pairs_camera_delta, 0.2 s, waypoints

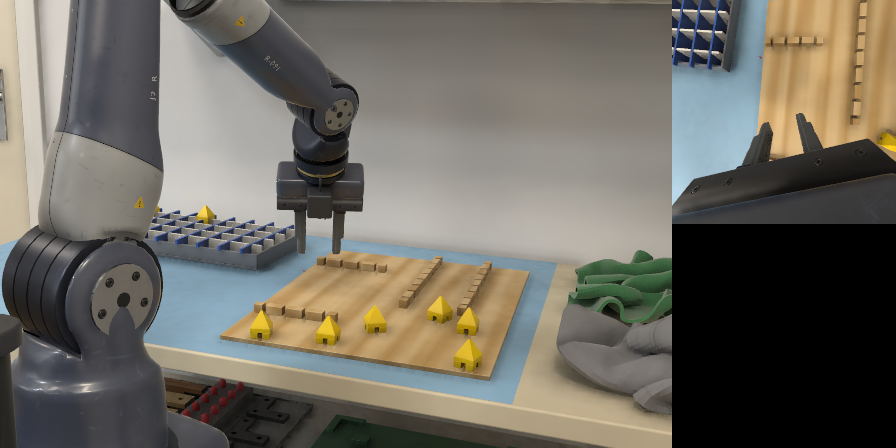R -23 26 1103, -3 78 62, 100 2 2, 36. Base. Camera 1171, 2 -97 -23

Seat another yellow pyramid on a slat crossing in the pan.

position x=+22 y=+9 z=-33 rotation rx=-0.2 ry=-2.4 rz=-0.9 | base forward=+0 left=+0 turn_left=+0.0
